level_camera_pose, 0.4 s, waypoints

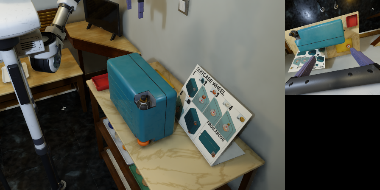R -35 459 1199, 0 100 0, -45 0 89, 110. Base. Camera 1006, 0 62 78, 100 0 0
R491615550500600500455500589110 B500500500

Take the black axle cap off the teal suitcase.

R492617545500600500455500589073
